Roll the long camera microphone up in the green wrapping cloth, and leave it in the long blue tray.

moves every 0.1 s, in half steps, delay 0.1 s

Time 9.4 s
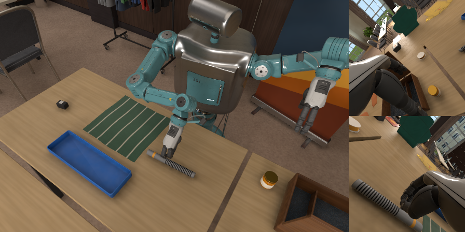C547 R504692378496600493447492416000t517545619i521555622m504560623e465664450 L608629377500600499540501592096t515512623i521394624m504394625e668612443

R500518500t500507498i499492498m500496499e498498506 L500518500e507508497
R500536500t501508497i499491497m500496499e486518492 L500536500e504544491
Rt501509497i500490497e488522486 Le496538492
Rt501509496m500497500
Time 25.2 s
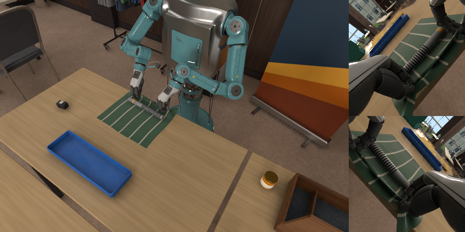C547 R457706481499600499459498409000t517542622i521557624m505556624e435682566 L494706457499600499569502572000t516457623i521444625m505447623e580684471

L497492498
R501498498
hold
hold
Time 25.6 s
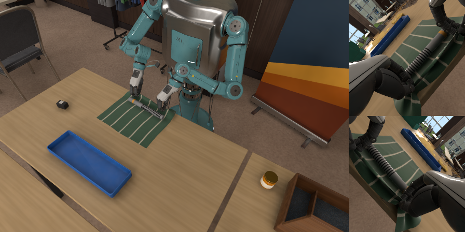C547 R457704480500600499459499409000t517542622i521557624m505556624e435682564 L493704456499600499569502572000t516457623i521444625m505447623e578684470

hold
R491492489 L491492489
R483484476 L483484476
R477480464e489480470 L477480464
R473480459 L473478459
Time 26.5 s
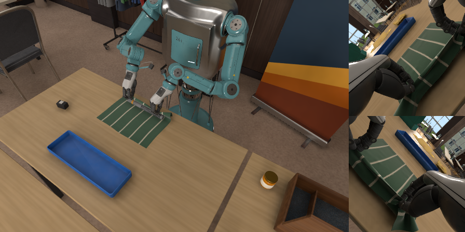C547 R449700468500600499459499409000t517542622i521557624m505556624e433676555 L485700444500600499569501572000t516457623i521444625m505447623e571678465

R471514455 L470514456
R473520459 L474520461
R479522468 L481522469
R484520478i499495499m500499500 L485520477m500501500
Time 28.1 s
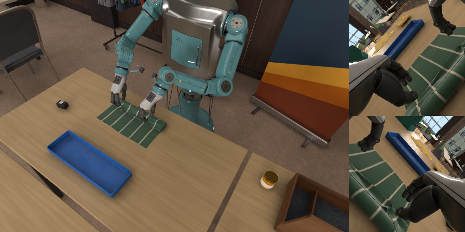C547 R440694455499600498459498409026t515526624i521567625m504567625e433670545 L476695430499600499569502572025t515473624i521433625m504433625e561671461

Li500499500
Lt515495500i501489501m500495502
Lt540476492i502464498m499481504
Lt550456477i504440485m499449500
Lt537442461i504441475m500424479
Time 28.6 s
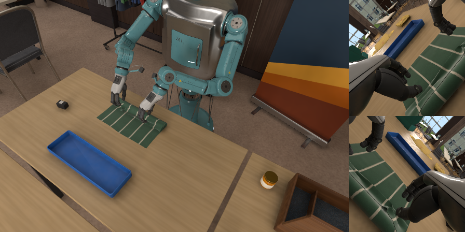C547 R440694455500600499459499409026t515526624i521567625m504567625e433670545 L476694431499600499569502572032t541463623i522411626m504422629e561671461

Lt504440455i503461476m501436474
Lt491461468i502481484
Lt486480485i501492492m500487488
Lt493496499i501496496
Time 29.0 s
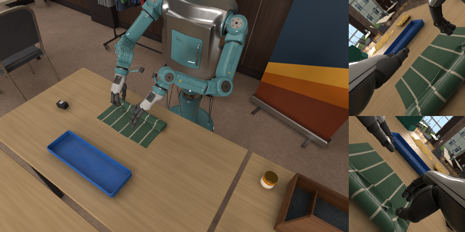C547 R440694455500600499459499409026t515526624i521567625m504567625e433670545 L476694431499600499569502572029t561399575i526360600m505350605e561671461

Ri500501500 Lt496498500i500498498
Rt515505500i501511501m499505502
Rt539524492i502535498m499519504 Li500499499
Rt550544477i504559486m499551500
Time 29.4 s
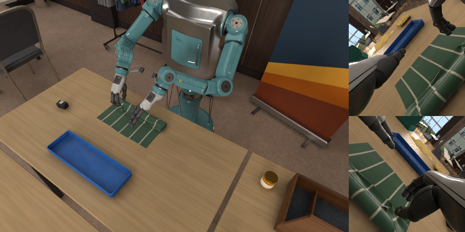C547 R440694455500600499459499409028t522528625i521573626m504570626e433670545 L476695431499600499569502572029t556396574i527357597m504347602e561671461

Rt537558461i505562474m500576479
Rt505560454i503539478m501564474
Rt488541468i502517486
Rt487520485m501513488
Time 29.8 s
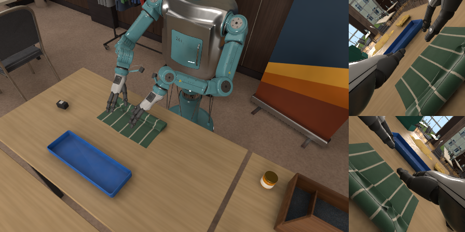C547 R440694455500600499459499409034t568592582i526637604m504646609e433670545 L476695431499600499569502572029t556396574i527356597m504347602e561671461

Rt493506497i501505494
R503502502497500500500t497501500 L502502504499500502500
R519516521487502501500 L513514527495498514500
R537530541473504500500 L525528550491496526500
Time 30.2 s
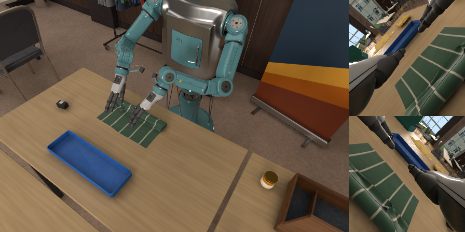C547 R440695455499600497459497409029t556604574i527643598m504653602e433670545 L476695431498600498569503572030t556396574i527356597m504347602e561671461

R549538552461504499500 L533536563487496535500
R550538553457504498500e516560608 L532536565484494540500e596562559
R549540552456504500500e525554612 L532538565484494543500
R549540552454506499500 L533540563484496543500
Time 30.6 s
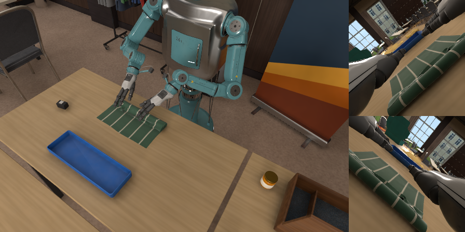C547 R450702465499595469456472415029t555604575i527643597m505653602e436682564 L482702444472595487562528573030t556396574i527356597m504347602e578684471

R549548552457506498500 L535550565486496539500
R548556549464504499500 L532558562487496535500
R534564535478502499500 L521564547492498521500
R520564517 L510564527
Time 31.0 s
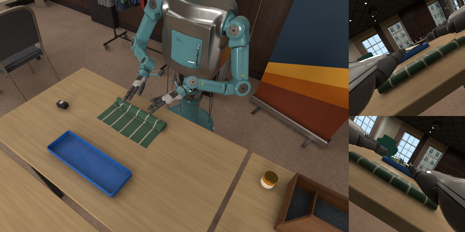C547 R460712474499583444453450427029t555604575i527643597m505653602e447692587 L487712457448583478550550571030t556396574i527356597m504347602e596693491

R506552505 L504552508
R501536498500500500500e509502501 L498536499
R486518478 L485518479e483500486
R472510457 L472508457m500501501e468498465
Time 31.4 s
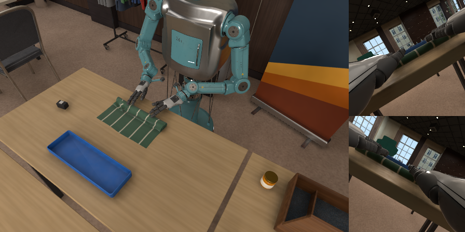C547 R461721475498582442453448429031t555604575i527643597m505656599e453694591 L488721458447582477549552570030t556396574i527356597m504345600e598695499

R459506441m499497504 L460504442e458494455
R455504436m499496504 L455500436m500503503e452492453
R456502434m499496505 L453500435e448490455
R455502433m498496505 L455502433m500502503e448486455
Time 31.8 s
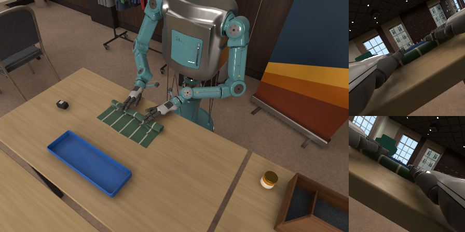C547 R453722462498582442453448429030t555604575i527643597m505654600e450693581 L479721446447582477549552570030t556396574i527356596m505346601e589694491

R455502433 L455500433e449484458
R453506435m498496504 L456500434e446482461
R455506436501500498500 L456502434e445478463
R455504436 L456502434m499501501e444474465
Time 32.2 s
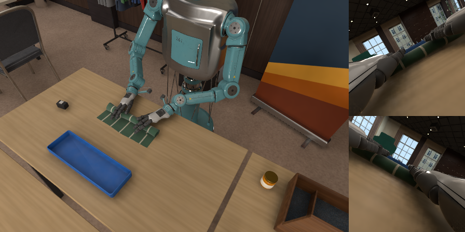C547 R443722448498582442453448428029t555604574i527643597m504652603e446690567 L470721432447582477549551571029t556396574i527356596m505347603e578691482

R460504439 L460502439e446474469
R466500448t500500501m501502498 L466498448e453476473
R485480477 L483478476m500499499e485484479
R506462509m501502498 L506458509m500499498e521494485
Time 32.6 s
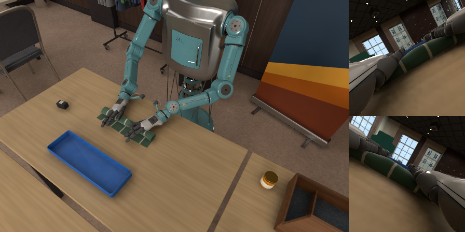C547 R436720436499582442453448428028t557604573i527643597m504652604e445685555 L462720420447582477549551571029t556396574i527356596m504348604e567686475

R532464548 L534462549e551512507
R551484576t501500500m500501499 L551482576e567526531
R552498579 L553498577e564530538
R542500565 L543502563e553522533
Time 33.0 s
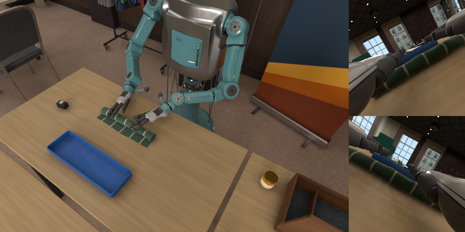C547 R443715448498582442453449428029t557604574i527643597m504653602e442687563 L469714431447582477549551571029t556396574i527356596m504347602e576687476

R525502538t497501500 L526502536
R509500514 L509500514
hold
Rt501500500
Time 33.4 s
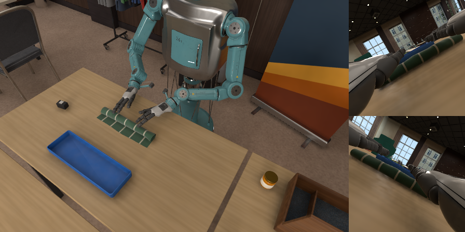C547 R447715454498582442453449428029t555604574i527643597m504653602e444690572 L474715438447582477549551571029t556396574i527356596m504347602e583690481

R500504500t501500500 L500504500
R503526502 L503526502
R503546502t501499500 L503546502
R492538487 L491536486
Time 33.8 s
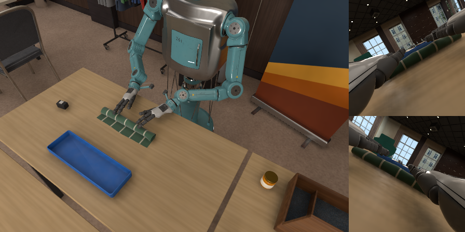C547 R448719455498582443453449428029t555604574i527643597m504653602e445690572 L474718438447582477549551571029t556396574i527356596m504347602e583691482

R477516466t500499500 L476514465
R465508453t499500500m499496505 L467506449m500502503
R461508445t499501500m499495506 L463504446
R460506442m498494507 L462502443i500501501m500502503
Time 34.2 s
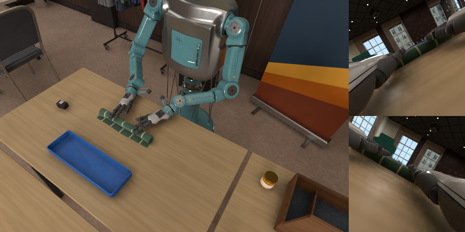C547 R443721447498581442453448429032t555603574i528644595m505656598e446690567 L469721430447582477549552570031t556396574i527356596m504345600e577690481

R460502442i499499502e488472437 L460502442m500503503e447472467
R460502442i499500500m498496505e491468437 L460502442m500503503e443468469
R460502442t501500500 L459504444m500502503e440468474
R464504447 L464502447e441468480
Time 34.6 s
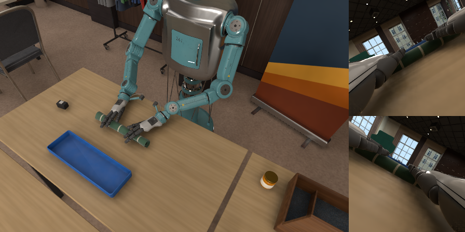C547 R435721435498581442453448429029t555604574i526643597m504653602e445684554 L461721418447582477549552570029t556396574i527357597m505347602e566685474

R468502455 L471498455e451468482
R481474474t497501500 L483472473m499502502e485474477
R497440498503500500500t496501500m500499501 L498438496501498498500e521480468
R515420531513500499500t497501500m501501499 L520420524503498490500m500500499
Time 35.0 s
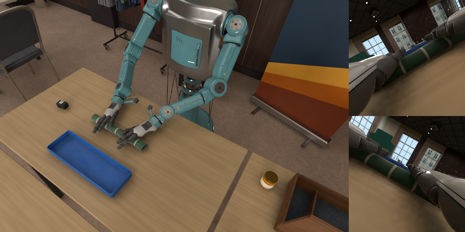C547 R429718428498582443453449428028t556604574i526643597m503651605e444678544 L456717410448582477549551571029t556396574i527357597m504348604e557679470

R532424558526500499500t501500500m501502497 L541424549509500477500m500499498
R541440574537500500500m501502497 L552440565516502464500m500498498
R544452579546500498500m500502498 L555450571519502457500
R545454582550498499500t501499500 L558456574519502452500
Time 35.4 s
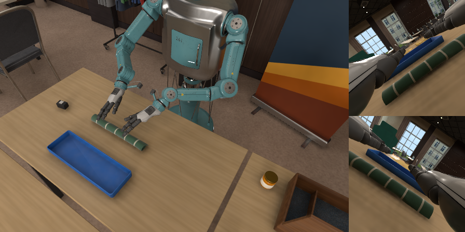C547 R436703440498591460452464420029t555604574i526644597m504652603e432673551 L465703421464592483556536574029t556396574i527357597m504347602e568674461

R542456582552498500500e471458486 L558458574519502452500e497462470
R538460574544498500500t500500501 L552460565516500460500e490466476
R532468562534500500500 L545466554512500469500
R520480537520500500500 L527478531508500481500
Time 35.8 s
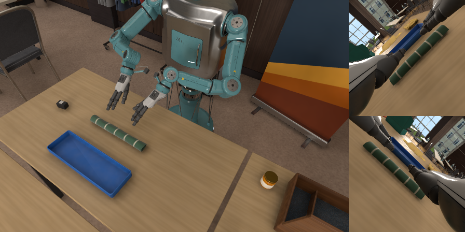C547 R444695458498600491453491412030t556604574i526644597m504654602e426665549 L478695436492600495563509577030t556396574i527357597m504346602e569667456

L509492511503500492500
hold
hold
hold
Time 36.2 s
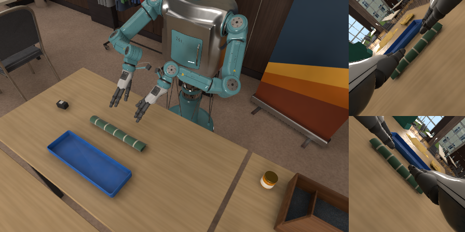C547 R446694461498600497453496412030t555604575i526644597m504654602e425664548 L480693439498600497564504577030t556396574i527357597m504346602e568665455

hold
hold
R500500497
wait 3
B504500500
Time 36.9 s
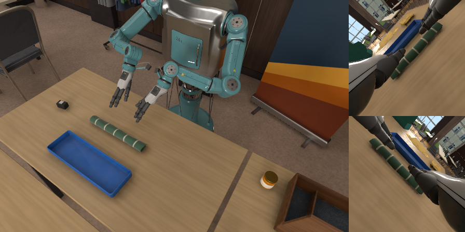C547 R446693461498600497453496412030t555604575i526644597m504654602e426664548 L480693439498600497564504577030t556396574i527357597m504346602e568665455

B515500500
B530500500
B543501500
R498504496 B552501500
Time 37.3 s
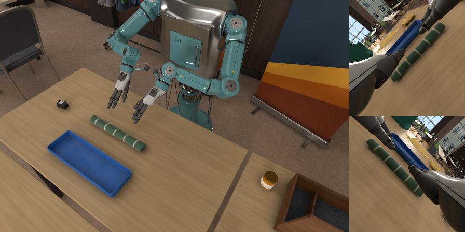C547 R443693456498600496453496412030t555604575i526644597m504654602e422664543 L477693434497600496564504577030t556396574i527357597m504346602e564665449

B556500500
B555500501
B548500501
B538500500
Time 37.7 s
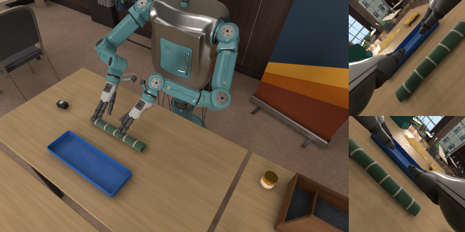C547 R430694436498600497453496412030t555604575i526644597m504654602e409664523 L464693413498600497564504577030t556396574i527357597m504346602e552665430

B524500500
hold
hold
hold
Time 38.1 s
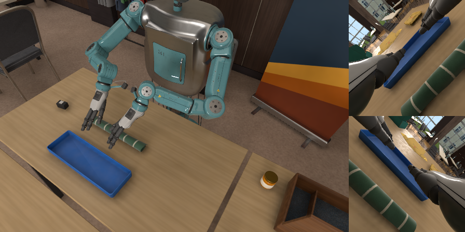C547 R423694425498600497453497412030t555604575i526644597m504654602e403664513 L457694403498600497564503577030t556396574i527357597m504346602e545665420

hold
hold
hold
L502498501
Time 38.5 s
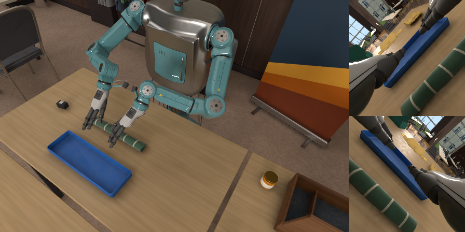C547 R424694426498600497453496412030t555604575i526644597m504654602e403664513 L458693404498600497564504577030t556396574i527357597m504346602e546665420

hold
hold
hold
hold
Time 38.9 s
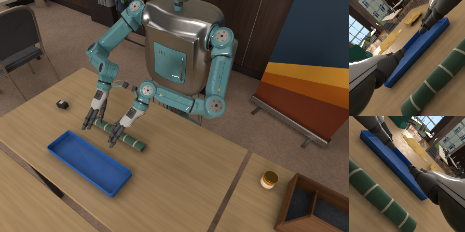C547 R424693426498600497453496412030t555604575i526644597m504654602e403664513 L458693404498600497564504577030t556396574i527357597m504346602e546665420

Lt504503502i500502503m500501501
Lt520522513i498510511m500508507
Lt520551532i496522520m500519516
Lt497578544i495531522m500532519
Lt453592539i496523515m500533516
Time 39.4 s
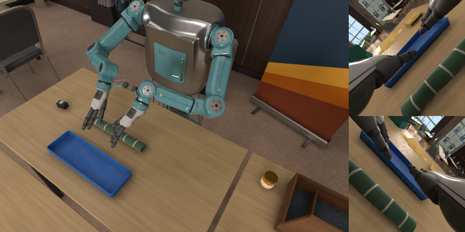C547 R424694426498600497453496412030t555604575i526644597m504654602e403664513 L458693404498600497564504577046t576425594i524371611m504359613e546665420

Lt445568522i498518509m500529509
Lt455543504
Lt479520497m500508501
Lt490509497
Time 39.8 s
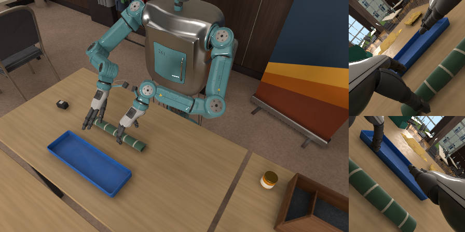C547 R424694426498600497453496412030t555604575i526644597m504654602e403664513 L458693404498600497564504577096t522506625i521393624m504392625e546665420

hold
hold
Rt502499500i500499502 Lt499501500
Rt518484509i499491509m500494505
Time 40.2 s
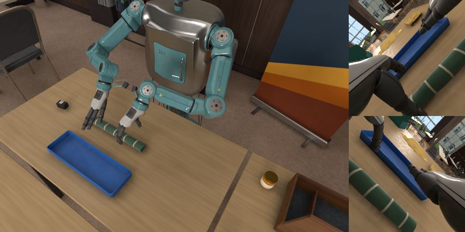C547 R424694426498600497453496412030t555604575i526644597m504654602e403664513 L458693404498600497564504577096t515512623i521394624m504393625e546665420

Rt522455528i497483517m500480515
Rt504426543i496468523m500465520
Rt462409543i496475517m500463517
Rt441422524i497478512
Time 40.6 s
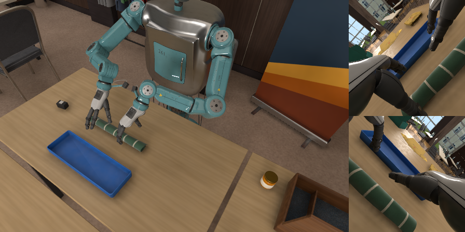C547 R424694426498600497453496412056t573552608i523620617m504628620e403664513 L458693404498600497564504577096t515512623i521394624m504393625e546665420

Rt451453507m500485503
Rt474476497
Rt490491497
R500508500t496505500i500495501m500494500 L500508500t500495501i500509501m500505500
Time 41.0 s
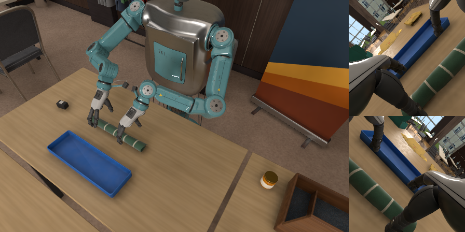C547 R424694426498600497453496412096t518490624i521606624m504607625e403664513 L458693404498600497564504577096t515512623i521394624m504393625e546665420

R499522502500498500500t498509501i500489501m500489500 L500524503500498500500t500490501m500511500
R498536503500496500500t499513501i500488501m500487500 L499538504500496500500t500489501i500512501m500512500
R499542502500496500500t499512500i500488500m500487500 L498544506500496500500t500487500i500511500m500512500
R500540503t500505500i500495500m500494500 L499544504500496500500t500495500i500506500m500510500
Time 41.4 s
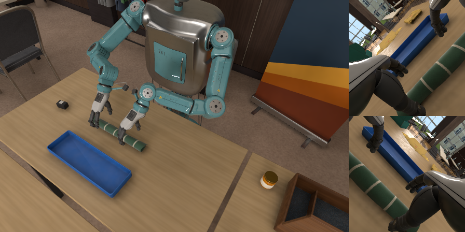C547 R423699427498600497455496411080t515500624i521594625m504595625e403665515 L458699405498600497563504578082t515502624i521405625m504404625e546667422

R502534501t500504500i500495500m500495500 L499538502t500494500i500505500m500505500
R500530500t500505500m500498500 L500530500t500496500m500501500
R500524500t500511500i500494500m500497500 L500524500t500487500i500508500m500502500
R500518500t500502500i500499500m500499500 L500518500t500497500i500502500m500501500
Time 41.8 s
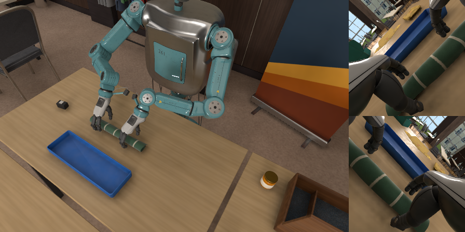C547 R424706427498600497455496411067t515507624i521588625m504589625e405668517 L458706405498600497562504579068t515495624i521412625m504411625e546671424

Rt500498500m500499500 Lt500501500i500499500m500502500
Rt500495500 L500502500i500497500
Rt500502500i500498500m500498500 Lt500498500i500503500m500502500
Rt500509500i500491500m500492500 L500500500t500491500i500510500m500507500
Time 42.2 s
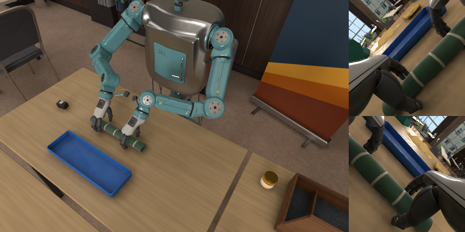C547 R424708427498600497455496411065t515507624i521587625m504588625e405669517 L458708405498600497561504579065t515493624i521413625m504413625e547671425

R500500500t500512500i500488500m500488500 Lt500488500i500512500m500512500
Rt500511500i500488500m500488500 Lt500489500i500512500m500512500
Rt500510500i500488500m500488500 Lt500490500i500512500m500512500
Rt500509500i500488500m500488500 Lt500491500i500512500m500512500
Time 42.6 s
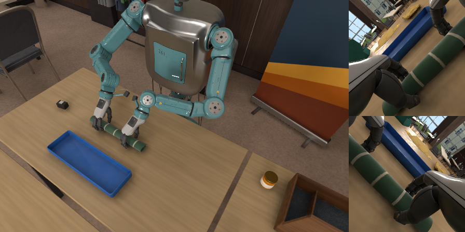C547 R424707427498600497455496411041t515519625i521575625m504576625e405669517 L458708405498600497561504579041t515481624i521427625m504425625e547671425

Rt500510500i500488500m500488500 Lt500491500i500508500m500512500
Rt500509500i500494500m500495500 Lt500491500i500506500m500506500
R500498500t500505499i500493499m500495500 L500498500t500495500i500505500m500505500
R500484500t501514496i500488497m500495498 L500484500t501487497i499511497m500506498
